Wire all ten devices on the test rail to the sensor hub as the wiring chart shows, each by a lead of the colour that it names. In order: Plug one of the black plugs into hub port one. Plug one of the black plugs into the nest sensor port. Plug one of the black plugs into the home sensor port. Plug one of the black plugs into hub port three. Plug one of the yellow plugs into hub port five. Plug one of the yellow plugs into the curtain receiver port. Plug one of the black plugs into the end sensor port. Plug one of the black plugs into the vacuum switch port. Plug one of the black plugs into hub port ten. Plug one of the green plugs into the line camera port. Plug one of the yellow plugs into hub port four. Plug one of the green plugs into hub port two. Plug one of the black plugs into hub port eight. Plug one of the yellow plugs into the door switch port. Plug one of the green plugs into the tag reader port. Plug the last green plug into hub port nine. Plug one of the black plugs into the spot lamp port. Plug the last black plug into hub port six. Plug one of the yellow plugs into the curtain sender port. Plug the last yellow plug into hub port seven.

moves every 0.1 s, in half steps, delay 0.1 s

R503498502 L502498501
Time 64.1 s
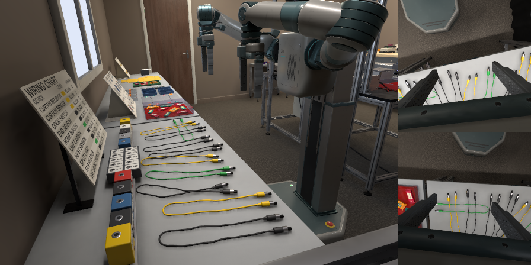C521 R509538558500600500517500402128e521468643 L545548471500600500517500402128e592495403

R503494502 L503494502
R502484501e498488499 L503484502e497486500
R502468501e498472499 L502468504e496470502
R502452501e498458499 L500450503e496456502
R502438504e498450499 L500438503e496448502
R502436504e498446499 L502434501e496444502
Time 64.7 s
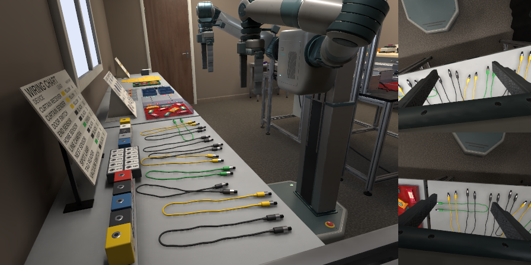C521 R509533558500600500517500402128e521462642 L545543472500600500518500402128e592489403

R502436504e498444499 L503436502e496442502
R502440501e498446499 L503440502e496444502
R502444501e498448499 L503444502e496446502
R502446501e497450498 L502444501e497448500
R503444502e498448499 L502444501e497446500
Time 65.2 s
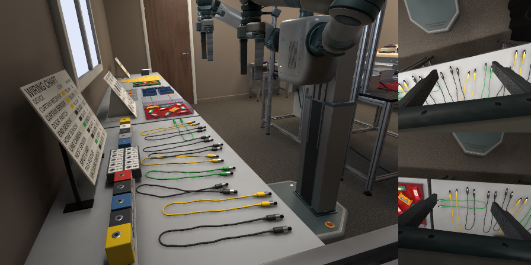C521 R509520558500600500517500402128e521450642 L545530472500600500518500402128e592477403

R503444502e498448499 L502442501e497446500
R503442502e498448499 L503442502e496446502
R503444502e498450499 L503444502e496446502
R503450502e497452498 L502450504e496450502
R500460503e496456499 L502460504e497454500
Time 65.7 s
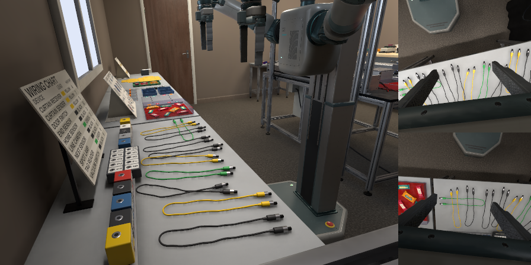C521 R509509558500600500517500402128e521439642 L545519471500600500518500402128e592466403

R500476503e496470499 L502474504e496470499
Re496486499
hold
R503496502 L502496501
hold
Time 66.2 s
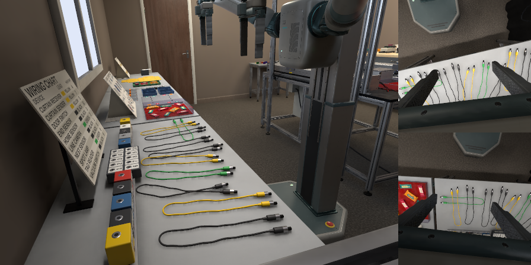C521 R509505558500600500517500402128e521435642 L545515472500600500517500402128e592462403

hold
hold
B501501500
B506506501
B514514503
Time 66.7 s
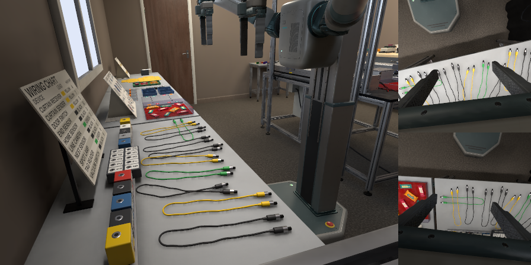C521 R509505558500600500517500402128e520435641 L544514471500600500518500402128e591462402

B522522505
B529529506
B535536507
R501498496 B540541508
B544544509
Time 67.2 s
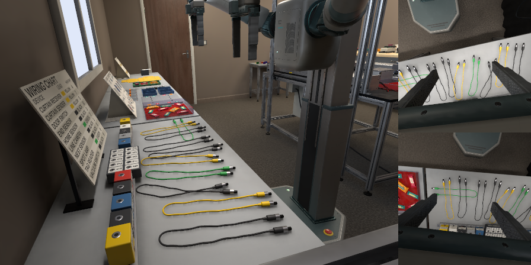C521 R495505535500600500520500402128e505435619 L533515449500600500520500402128e582462382

B546547510
B547548510
B546547510
B544545510
B541542509
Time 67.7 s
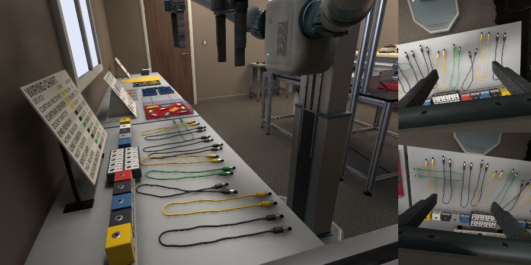C521 R477505500500600500523500403128e484435585 L517515416500600501524500403128e569462350

B537537507
B531530506
B523523505
B515516504
B508508502
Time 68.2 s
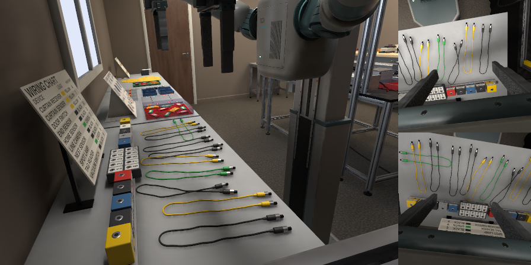C521 R466505479500600500525500403128e471435565 L508515395500600501526501403128e562462332

hold
hold
hold
hold
hold
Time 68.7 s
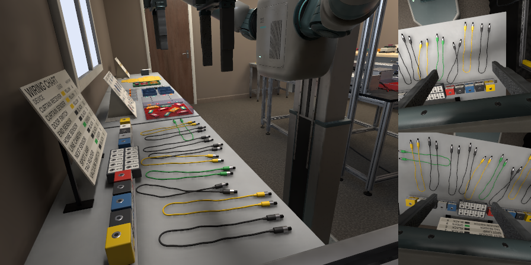C521 R466505479500600500526500403128e471435564 L509514396500600500526500403128e562462331

hold
hold
hold
hold
hold
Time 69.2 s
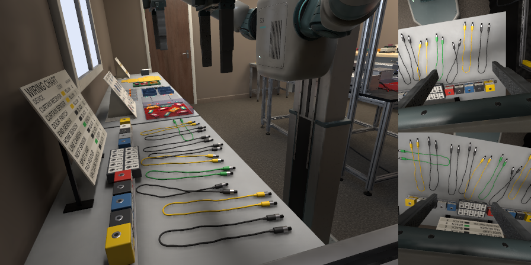C521 R466505479500600500526500403128e471435564 L509515395500600500526500403128e562462331

hold
hold
hold
L507500508503498500500
L511502516505494496500
L514504524509490495500
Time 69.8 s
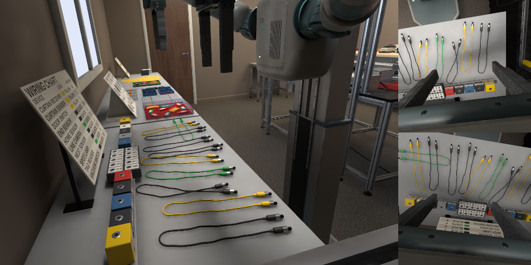C521 R466505479500600500526500403128e471435564 L509515395500600501526501404128e562463331

L520506533515486491500
L527506541520482487500e505506496
L532506550525476484500e508508496
L538504559527470481500e513506493
L541500567533464477500e515510494
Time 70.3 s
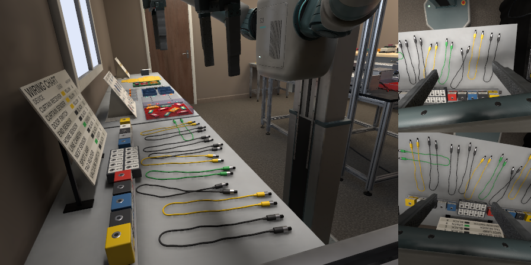C521 R466505479500600500526500403128e471435564 L513516403507599514538510408128e563464330

L545496575535460471500
L546488584538454467500
L547478590542448459500e516518492
L546468594544444453500e519520492
L542456596544438446500e522520492
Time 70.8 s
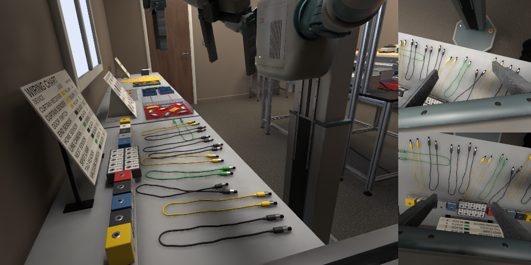C521 R466505479500600500526500403128e471435564 L522515419519588543568520430128e567467328

L534442597546434437500e522522492
L523428594546430427500e526520490
L508418587548428418500e525522491
L492408579547426410500e530524488
L473402568547424403500e531526489
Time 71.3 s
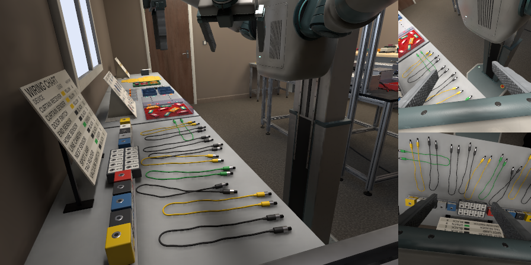C521 R466505479500600500526500403128e471435564 L527502438524557578596494474128e572470326

L454398553548424393500e534524489
L433400534549424384500e536524490
L413410514553426376500e539526489
L395424492555428370500
L381444471557432364500
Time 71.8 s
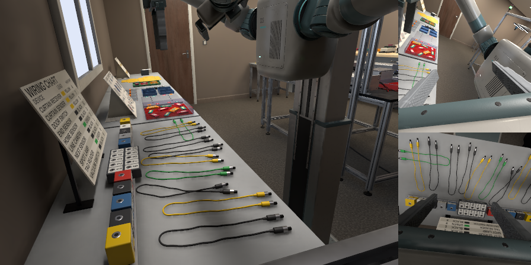C521 R466505479500600500526500403128e471435564 L515483446502513599567426508128e580475324

L371468451559434358500
L363498432561436355500
L361532415564436352500e538520494
L361570402567434352500e528518496
L368608393565432353500
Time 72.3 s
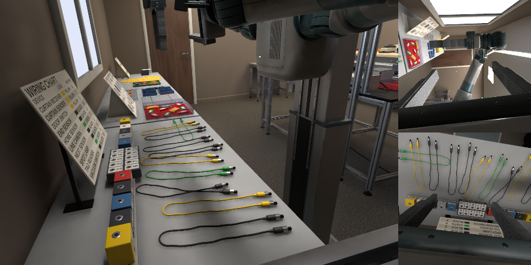C521 R466505479500600500526500403128e471435564 L488480433455491589474406478128e587480323

L382640394558432360500
L404662398549434371500
L427674408539438381500
L448678417528442392500
L468674424517444402500
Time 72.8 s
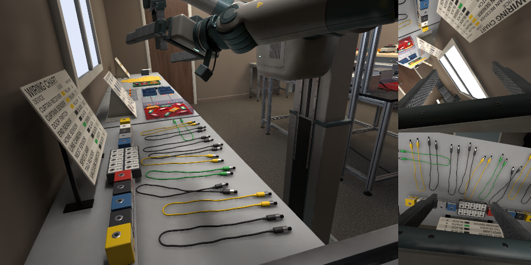C521 R466505479500600500526500403128e471435564 L466510412423521561436475428128e586482323

L487668429509448411500
L505656435504450417500
L518644441500454422500
L532632446496456426500
L544620450493460431500
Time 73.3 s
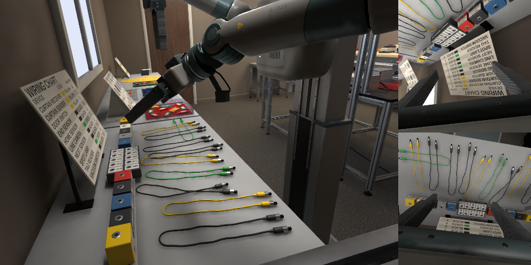C521 R466505479500600500526500403128e471435564 L464543397432564537463514408128e577483324

L553608455490462434500
L560594458489464439500
L564580463488466443500
L566566467488470447500
L566554470487472452500e455504513
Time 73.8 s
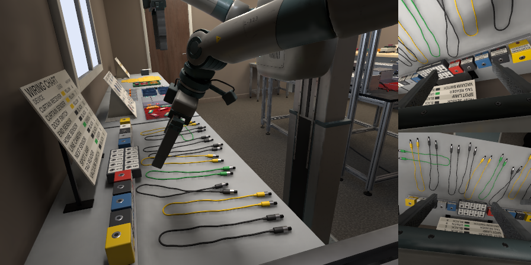C521 R466505479500600500526500403128e471435564 L476565388460590518497518402128e567482326

L564544473487476457500e460506512
L561536477488478460500e463508512
L556528480489480466500e466504511
L551522484489482469500e470506510
L544514486490486474500
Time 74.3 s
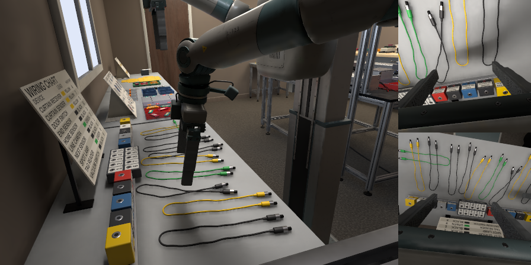C521 R466505479500600500526500403128e471435564 L488573382485599506518509402128e561483328

L536510490492490478500
L531506493493492482500
L522502494495494486500
L515500497
L508498499498498496500
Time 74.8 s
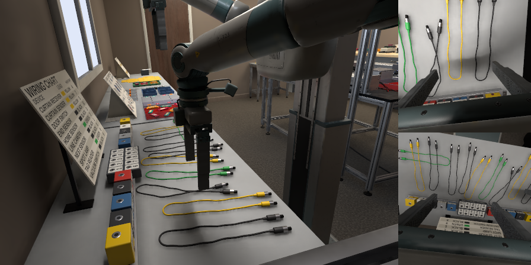C521 R466505479500600500526500403128e471435564 L494576380499600501525501403128e559483329

hold
hold
L502498504
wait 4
L502496504
L504496505
hold
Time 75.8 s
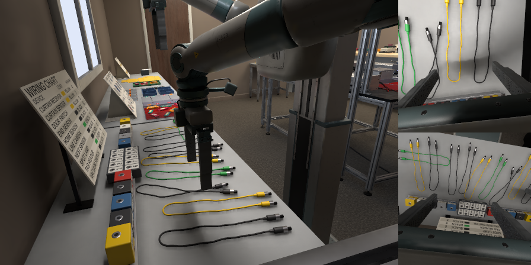C521 R466505479500600500526500403128e471435564 L495576380500600500526500403128e558483329

hold
hold
L512504524501498493460
L523510548505498484460
L537520574508498471460
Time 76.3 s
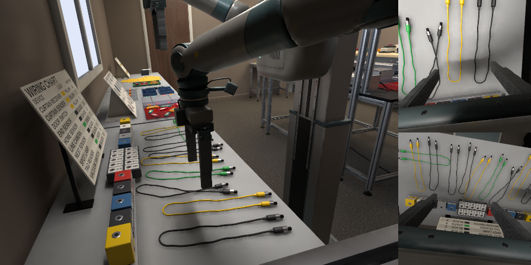C521 R466505479500600500526500403128e471435564 L496576382502600501526500403092e556484330

L543526589509498462476
L546534594511498456500
L547542597513496454500
L546552591514496453500
L542560586514496453500
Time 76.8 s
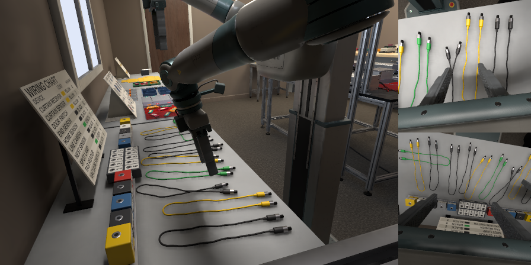C521 R466505479500600500526500403128e471435564 L504583400529595509528500404064e539490338

L536568571514496453500
L529570558513496454500
L519562537512498461500
L511548521509498472500e463552542
L505530509
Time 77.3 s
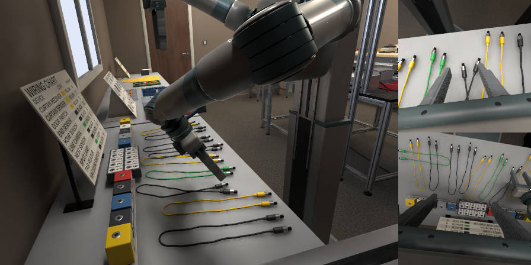C521 R466505479500600500526500403128e471435564 L510597412558580518530500405064e526505349

hold
hold
L502498501500500500500
L502498501
hold
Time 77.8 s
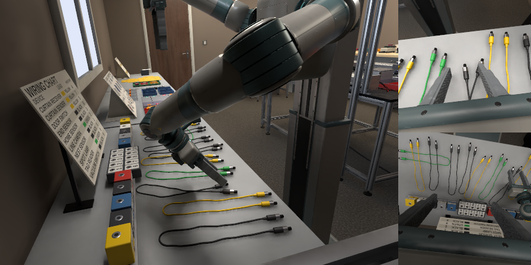C521 R466505479500600500526500403128e471435564 L510599413561577520531500405064e525506350

L502508501500500500460
L503526502
L503538502
L503538502
L503530500
